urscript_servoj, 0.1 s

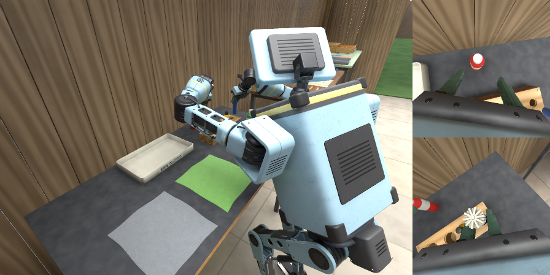R joints 114 18 -62 89 50 -96 56, 657 -73 171, 56 4 -82, 4 -100 -2, 23. L joints 133 26 -93 76 -103 77 -127, 704 162 153, 47 2 -88, 3 -100 0, 75. Torso joints 323. Base. Camera -367 672 646, 76 -40 -51, -48 -88 -3
servoj([1.9838, 0.3114, -1.0832, 1.5513, 0.8674, -1.6783, 0.9811]) # right
rq_move(202) # right
servoj([2.3292, 0.4557, -1.6315, 1.3196, -1.8020, 1.3360, -2.2097]) # left
rq_move(81) # left
set_torso([0.323])
set_base([0.000, 0.000, 0.0000])

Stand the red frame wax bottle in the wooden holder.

servoj([1.9869, 0.2868, -1.0900, 1.5257, 0.8602, -1.6696, 0.9780]) # right
rq_move(223) # right
servoj([2.3293, 0.4569, -1.6361, 1.2812, -1.8059, 1.3361, -2.2222]) # left
set_base([0.000, 0.000, -0.0001])
